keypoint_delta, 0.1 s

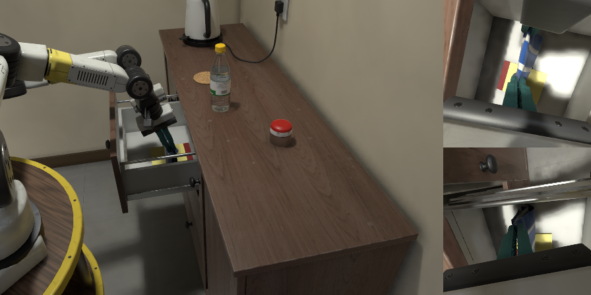R -165 747 1010, 27 95 14, -91 30 -29, 5. L -200 741 1113, 34 94 -5, -91 31 -28, 3. Camera 884, 0 60 80, 100 0 0

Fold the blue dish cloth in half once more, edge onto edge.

R495505496495503497505499501 L497504498505499500497501497
